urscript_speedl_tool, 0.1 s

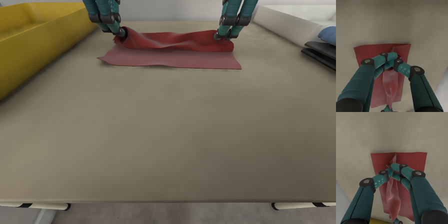R 118 75 294, 2 97 25, -8 25 -96, 0, tips 0 -5 146, 12 6 147, -12 7 147. L -115 76 314, 2 97 26, 9 -26 96, 0, tips 0 -1 141, 12 3 142, -12 -5 145. Base. Head 0 49. Camera 122, 0 75 66, 100 0 0

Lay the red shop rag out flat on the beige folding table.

speedl(in_tool([0.008, 0.036, 0.001, 0.10, -0.03, 0.01]), a=5) # right
rq_move(255) # right
set_thumb([0.000, 0.000, 0.000]) # right
set_index([0.000, 0.000, 0.000]) # right
set_middle([0.000, 0.000, 0.000]) # right
speedl(in_tool([-0.003, -0.046, 0.000, -0.10, 0.00, 0.00]), a=5) # left
rq_move(255) # left
set_thumb([0.000, 0.000, 0.000]) # left
set_index([0.000, 0.000, 0.000]) # left
set_middle([0.000, 0.000, 0.000]) # left
set_base([0.000, 0.000, 0.00])
set_head([0.00, 0.00])
